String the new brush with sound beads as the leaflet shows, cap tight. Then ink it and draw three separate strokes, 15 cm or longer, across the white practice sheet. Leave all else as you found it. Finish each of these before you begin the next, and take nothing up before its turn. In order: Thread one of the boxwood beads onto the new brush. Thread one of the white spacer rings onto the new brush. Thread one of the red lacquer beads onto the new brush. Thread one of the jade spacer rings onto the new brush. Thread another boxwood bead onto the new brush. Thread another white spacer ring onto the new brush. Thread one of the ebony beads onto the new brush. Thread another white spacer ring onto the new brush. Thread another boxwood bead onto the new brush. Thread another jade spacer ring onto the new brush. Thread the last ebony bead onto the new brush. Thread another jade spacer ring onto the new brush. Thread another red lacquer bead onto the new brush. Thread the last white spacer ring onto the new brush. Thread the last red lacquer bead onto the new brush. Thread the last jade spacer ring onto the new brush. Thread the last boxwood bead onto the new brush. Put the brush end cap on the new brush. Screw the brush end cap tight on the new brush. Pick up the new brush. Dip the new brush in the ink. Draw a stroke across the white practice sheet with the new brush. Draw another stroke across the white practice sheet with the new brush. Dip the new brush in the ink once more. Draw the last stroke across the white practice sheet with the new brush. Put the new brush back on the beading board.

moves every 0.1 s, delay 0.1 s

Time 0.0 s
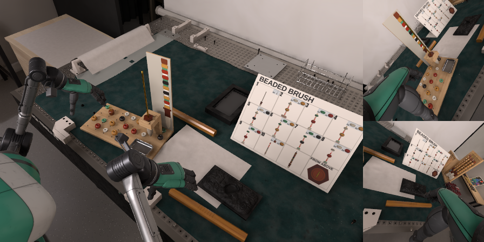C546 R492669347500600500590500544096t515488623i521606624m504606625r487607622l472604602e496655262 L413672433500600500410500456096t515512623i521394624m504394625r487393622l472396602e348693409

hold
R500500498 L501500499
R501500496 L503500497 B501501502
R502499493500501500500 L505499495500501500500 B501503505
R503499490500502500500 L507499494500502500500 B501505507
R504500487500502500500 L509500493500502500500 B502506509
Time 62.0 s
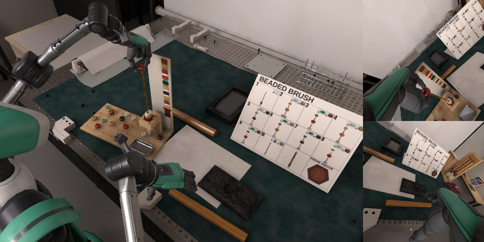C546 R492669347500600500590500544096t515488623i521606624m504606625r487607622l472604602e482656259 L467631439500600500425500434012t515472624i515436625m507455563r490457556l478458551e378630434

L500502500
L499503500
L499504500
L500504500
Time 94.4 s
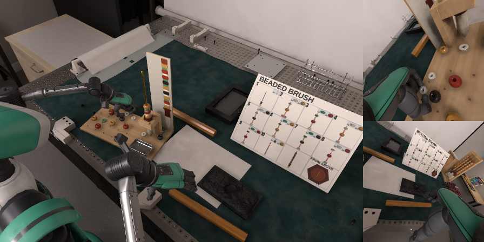C546 R492669347500600500590500544096t515488623i521606624m504606625r487607622l472604602e482657259 L436724475500600500408500462010t517471606i518436608m506457575r490459566l479461560e330677449

Li500501500
Lt500500499i500501499m500500499l500500499
Lt500498498i500502498m500500497r500500497l500500497
Lt500498499l501500497
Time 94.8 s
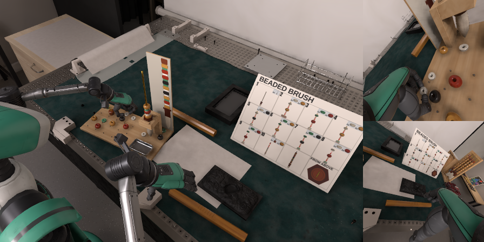C546 R492669347500600500590500544096t515488623i521606624m504606625r487607622l472604602e482657259 L436724475500600500408500462009t517471606i518438607m507456573r490459564l479461558e330677449

Lt500497499i500504499m500500497r500500497
Lm500500497r500500497l501499497
Li501505499m500500497
Lt500498499m500500497r500500497l500500498
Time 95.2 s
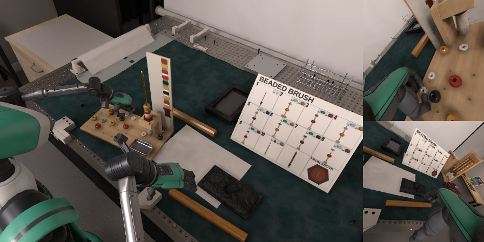C546 R492669347500600500590500544096t515488623i521606624m504606625r487607622l472604602e482657259 L436724475500600500408500462008t518470606i518438608m507456569r490459561l479460555e330677449

Lm500500497r500500497l500500498
hold
Lm500500497r500499498
Lm500499498l500499499
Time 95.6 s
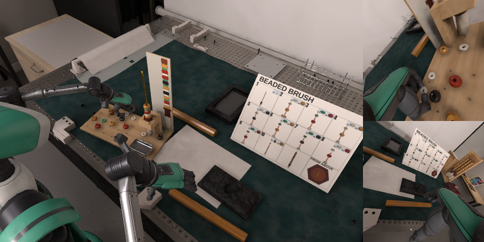C546 R492669347500600500590500544096t515488623i521606624m504606625r487607622l472604602e482657259 L436724475500600500408500462007t518470606i518438608m507456566r490459558l479460553e330677449

L500498499
L500495500e500495501
L501491500
L500490500
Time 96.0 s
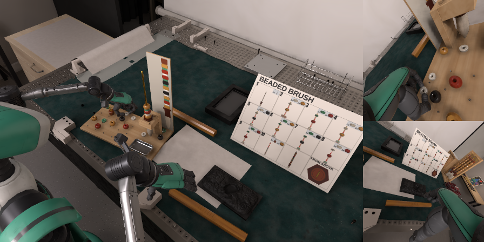C546 R492669347500600500590500544096t515488623i521606624m504606625r487607622l472604602e482657259 L436722475500600500408500462008t518470606i518438608m507456565r490459558l479459552e330675449

L500492500
hold
hold
hold
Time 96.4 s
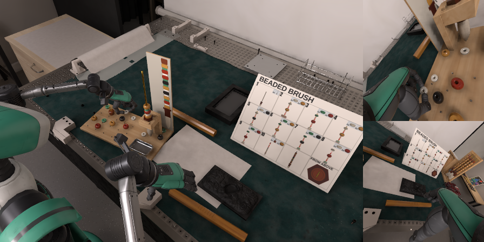C546 R492669347500600500590500544096t515488623i521606624m504606625r487607622l472604602e482657259 L436720476500600500408500462008t518470606i518438608m507456565r490459558l479459552e330675449

L500496500
L500491499
L500482499
L501474498
L503463494500499500500
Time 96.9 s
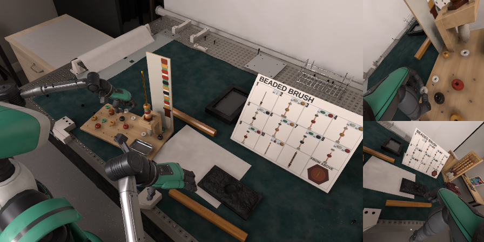C546 R492669347500600500590500544096t515488623i521606624m504606625r487607622l472604602e482657259 L436715475500600500408500462008t518470606i518438608m507456565r490459558l479459552e331673450

L504455489500498500500
L506451486500496500500e509482503
L508451484499495500500
L508451481499494500500
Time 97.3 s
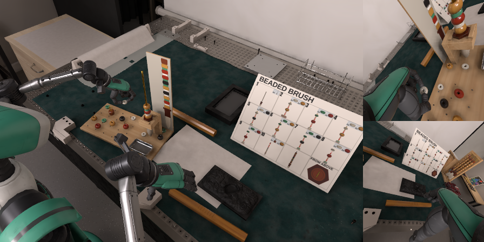C546 R492669347500600500590500544096t515488623i521606624m504606625r487607622l472604602e482656259 L438697471500600500409500458008t518470606i518438608m507456565r490459558l479459552e334667451

L507452479500494500500
L508452479500494500500
L509452480500495501500
L508451480500495501500e522475499
